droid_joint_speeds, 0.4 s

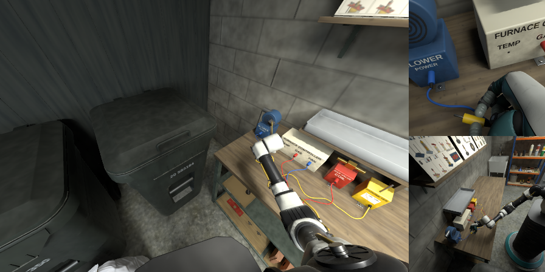R joints 19 30 82 1 -67 113, 557 -519 80, 67 14 -73, -8 -96 -26, 1, tips 17 34 107, 19 56 108, 7 45 63, -10 42 56, -22 42 51. Torso joints 330. Base. Camera 96 -28 676, 70 -20 -68, -27 -96 1

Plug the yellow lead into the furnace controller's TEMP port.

[0.01, 0.04, 0.03, 0.00, -0.34, 0.65, 1.00, 0.000, 0.000, 0.000, 0.000, 0.000, 0.000, 0.000, 0.000, 0.000, 0.000, 0.000, 0.000, 0.000, 0.000, 0.000, 0.000, 0.000, 0.000, 0.000]
